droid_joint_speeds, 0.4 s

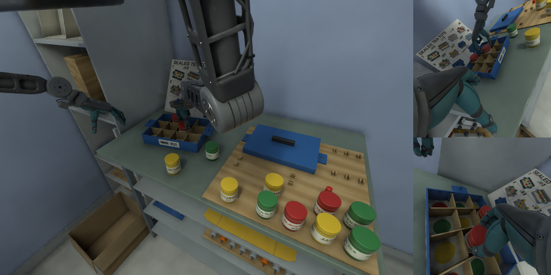R joints 6 13 -37 81 20 -42 -11, 448 -38 73, 0 0 -100, 75 66 0, 48, tips 15 14 124, 24 76 126, 6 76 125, -10 42 56. L joints -27 48 -20 111 45 -32 -23, 303 246 114, 0 0 -100, -71 71 0, 96, tips 15 12 123, 21 -106 124, 4 -106 125, -13 -107 122. Torso joints 611. Base. Camera -242 -350 532, 77 23 -59, 26 -97 -5

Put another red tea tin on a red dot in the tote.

[0.01, -0.01, 0.00, -0.04, 0.01, 0.03, -0.01, 0.48, -0.002, -0.043, 0.005, 0.003, 0.024, 0.002, 0.000, 0.022, 0.004, 0.000, 0.000, -0.002, 0.00, 0.00, 0.00, 0.00, 0.00, 0.00, 0.00, 0.00, 0.000, 0.000, 0.000, 0.000, 0.000, 0.000, 0.000, 0.000, 0.000, 0.000, 0.000, 0.000, 0.000, 0.000, 0.000, 0.000]
